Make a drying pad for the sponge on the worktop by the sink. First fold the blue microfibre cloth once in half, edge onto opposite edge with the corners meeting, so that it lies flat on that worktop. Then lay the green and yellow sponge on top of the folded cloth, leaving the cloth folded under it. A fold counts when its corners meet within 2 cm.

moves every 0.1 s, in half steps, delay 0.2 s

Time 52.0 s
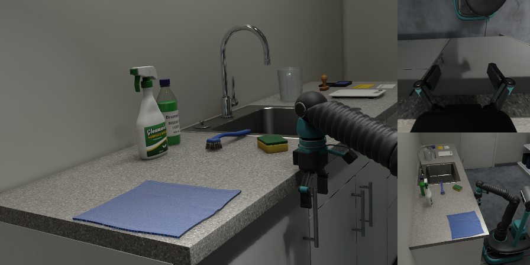C512 R564609545500600500444500417096e612587468

hold
R500494500
R500482500e500482500
R500468500e501464499
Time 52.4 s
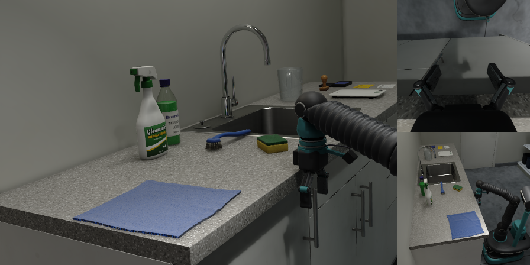C512 R564609545500600500444500417096e612586468

R500454500e500456500
R500446500e497458503
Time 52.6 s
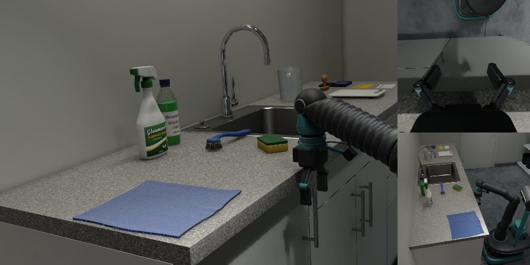C512 R564605545500600500444500417096e612583468

R500452500e499458501
R500456500e500458500
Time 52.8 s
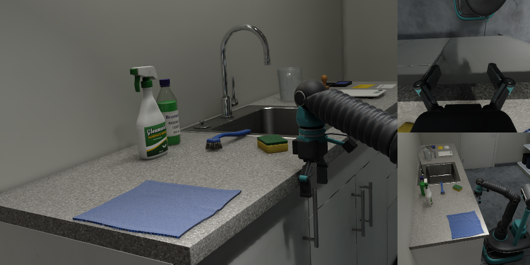C512 R564599545500600500444500417096e611578469

R500460500e500458500
R500460500e500458500
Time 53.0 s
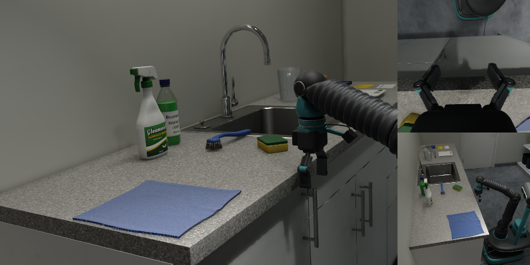C512 R564595545500600500444500417096e611574469

R500466500e501458499
R500478500e503464494
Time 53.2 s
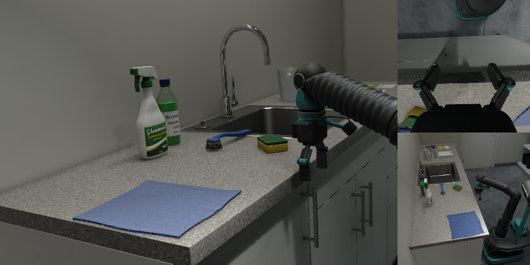C512 R564590545500600500444500417096e611569469

R500492500
hold
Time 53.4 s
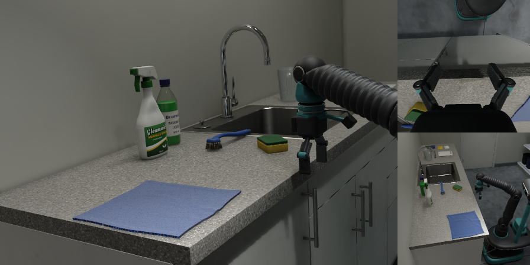C512 R564588545500600500444500417096e612565468

hold
hold
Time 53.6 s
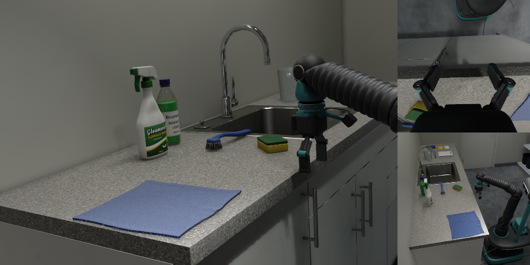C512 R564588545500600500444500417096e612564468

hold
R468482476503500503492
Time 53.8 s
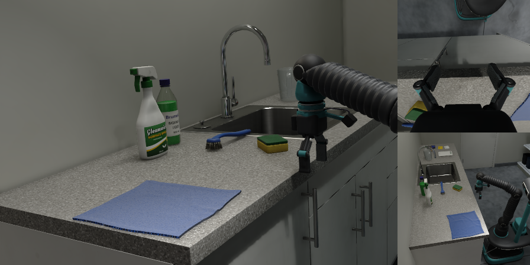C512 R564588545500600500444500417096e612565468

R437464450503498506485
R424460437504498507500
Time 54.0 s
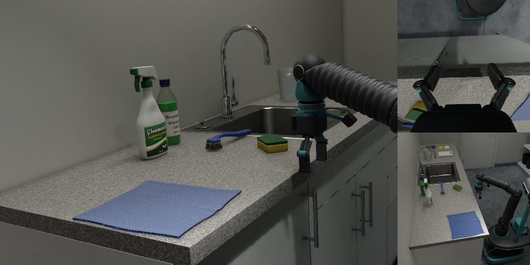C512 R562586543499600501444500417096e612565468

R425466436504498507479
R425476430503498506500
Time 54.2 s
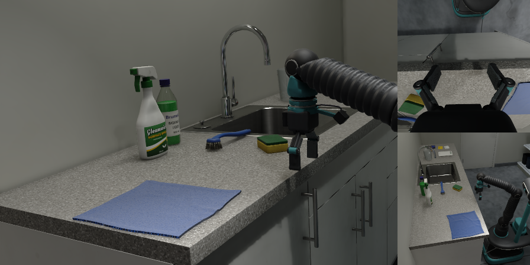C512 R553582536497600503445501417086e613565470

R427486426501498507496
R428494422501498507500
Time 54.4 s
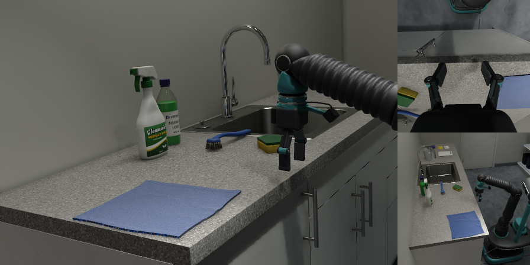C512 R545579529495600504445501416075e614564471

R431498419501498507495
R431500419501500507500
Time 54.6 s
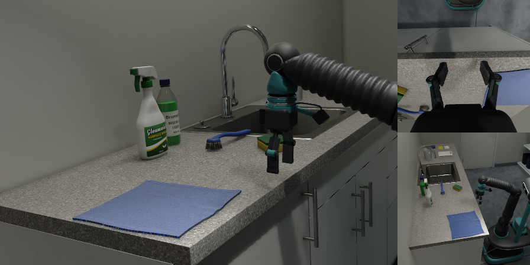C512 R538578521493600505446501416070e615564473

R431500419500500506496
R430500418501498504500
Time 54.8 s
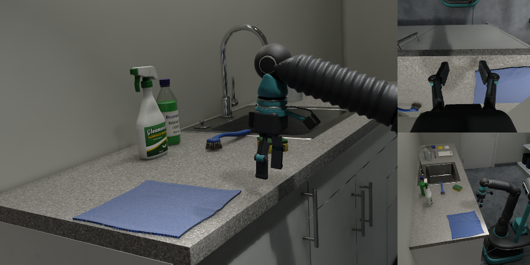C512 R530578512491599507446501416065e615564475

R430500418501498504495
R431500419501498507500
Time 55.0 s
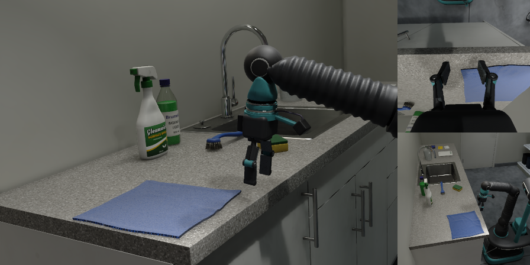C512 R523578503490599507446501416061e612564478

R431502419501498507495
R430500418
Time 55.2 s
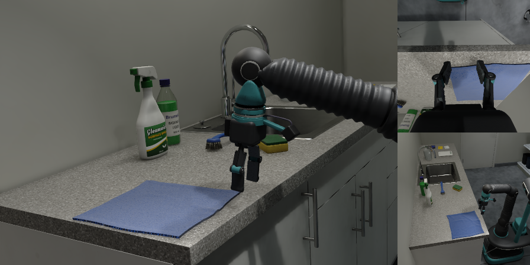C512 R515578494488599508447501415056e608564479

R430500418501500504496
R430502418503498506500
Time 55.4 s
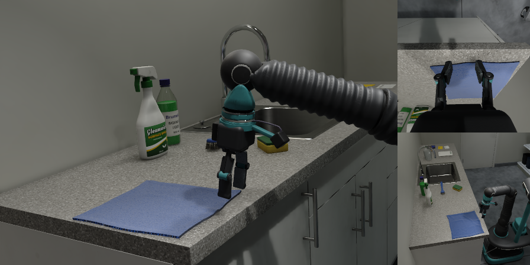C512 R508578486486599509447501415050e602564479

R434502422503498506500
R449502443
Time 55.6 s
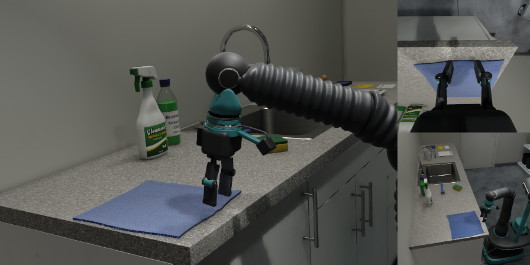C512 R501578477484598511447501415046e595564479

R470500467
R487500484
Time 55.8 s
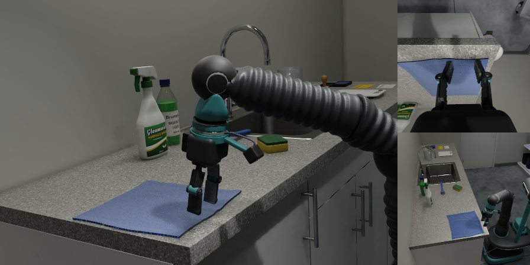C512 R494578469483598511448501415046e589565477

R496500493500500503497
R499500499
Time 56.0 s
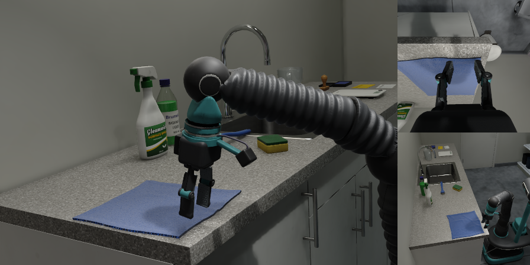C512 R493578468483598511448501415046e587565476

hold
hold
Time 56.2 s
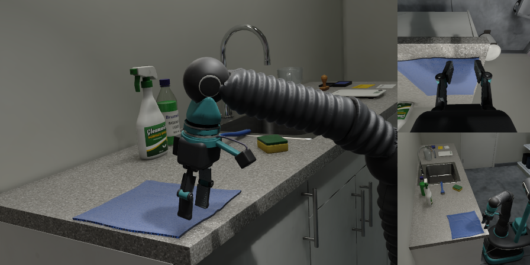C512 R493578468482598511448500415046e588565476

hold
hold
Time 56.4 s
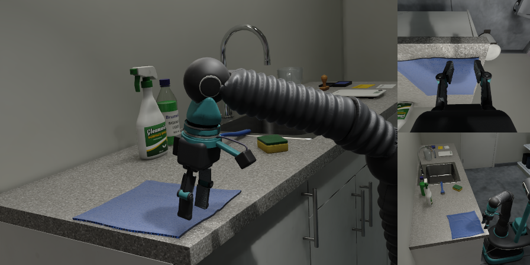C512 R493578468482598511448500415043e588565476

hold
R477512491500502500500
R456524484500506500500
R453532481499506499500
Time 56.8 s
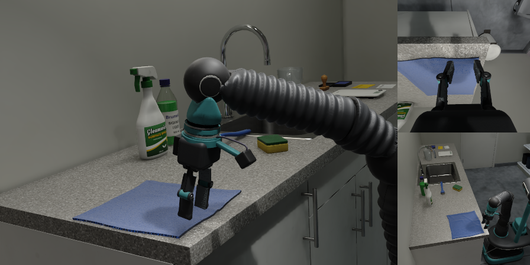C512 R492578468482598511448500415043e586565476

R466528486499504501500
R480528491500502500500
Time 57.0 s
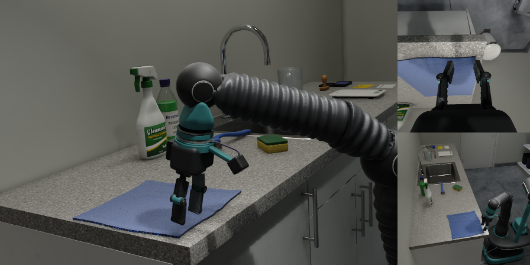C512 R487582466483598512445500416043e582566475

R494526497
R501514501
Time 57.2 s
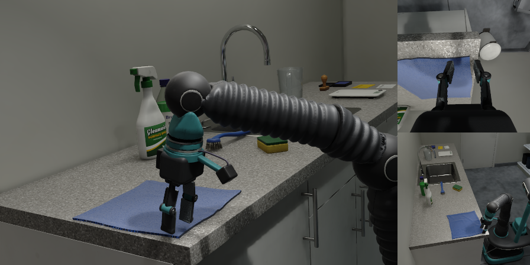C512 R484585464483598512444500417043e580567475

R500508500
hold
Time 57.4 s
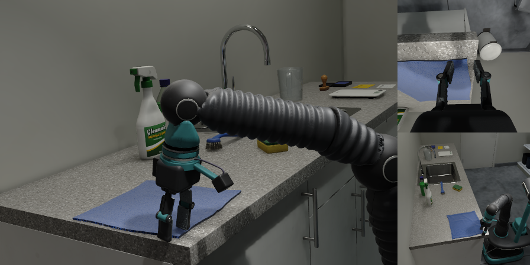C512 R484587464483598512444501417043e581567475

hold
R503506506499500501485
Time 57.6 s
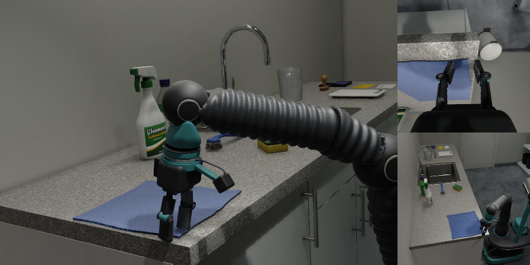C512 R484587464483598512444501417043e581567475

R506504511499500501471
R508504514
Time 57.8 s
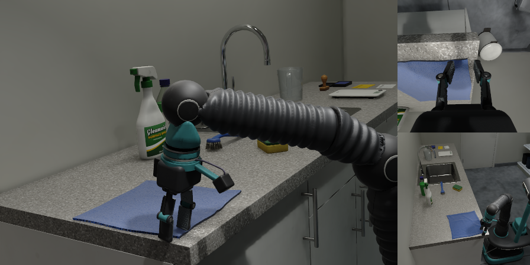C512 R484587464483598512444501417043e581566475

R507504513499500501460
R507506513
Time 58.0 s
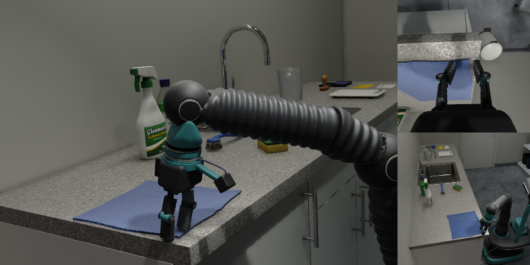C512 R484587466483598512444501417034e582566475

R507506513
hold
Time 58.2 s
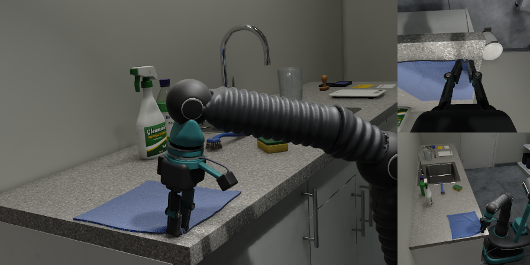C512 R485586467482598512444500417004e584566476

R503504506
hold
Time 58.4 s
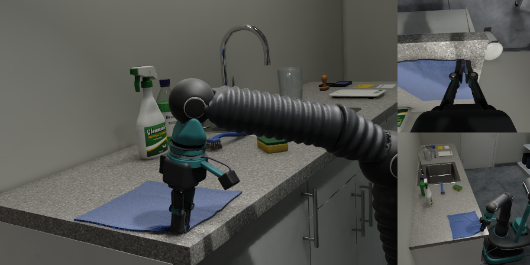C512 R486586468482598512444500417004e585566476

R503498506
R507478513494500503500
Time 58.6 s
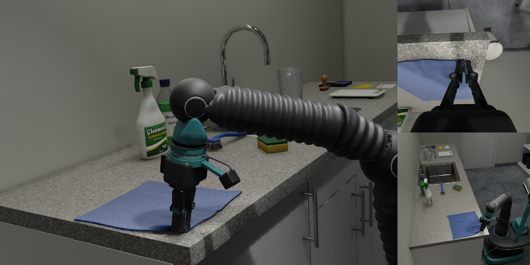C512 R486586468482598512444500417004e585566476

R513454524487498507500
R518438533484498510500
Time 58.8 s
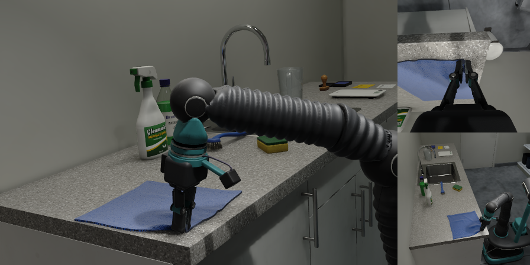C512 R486586469482598511444500417004e585566477

R521436535483498511500
R525436543482498513500
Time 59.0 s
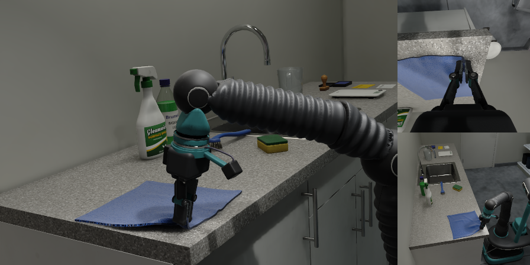C512 R488580472479598506445493417004e587565478

R527436550479498513500
R529440555477498514500
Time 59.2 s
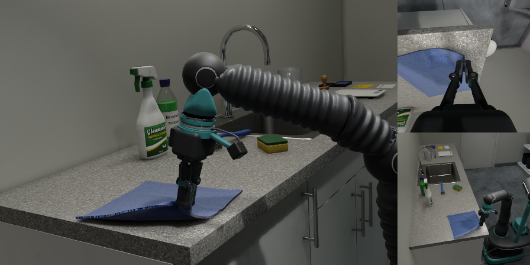C512 R490573476475597499446486417004e589565479

R532448558477498514500
R534466560477498514500
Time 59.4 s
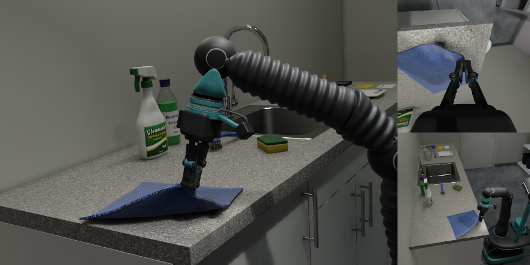C512 R493566481470595491447476418004e591565481

R532490561477498514500
R532516564480500514500
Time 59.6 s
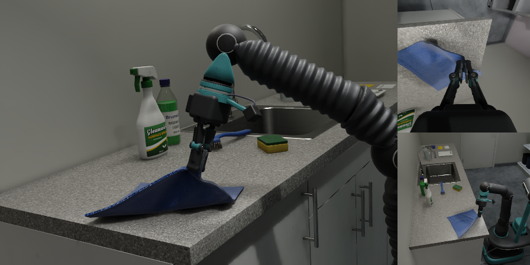C512 R497561488465592483450466420004e594564482

R535534564482500513500
R535542564483498511500
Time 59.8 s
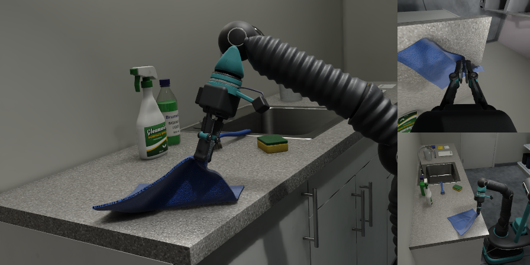C512 R501561495461589475452457423004e600564481

R532542561483498511500
R524532544487500507500
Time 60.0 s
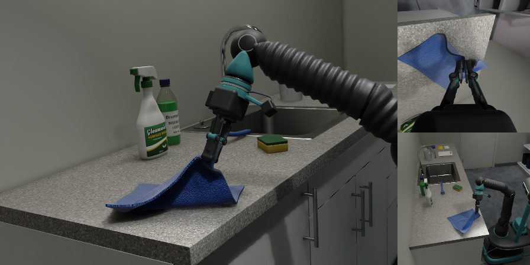C512 R505565501457585469455450426004e604564480

R515518527493500504500
R507510513
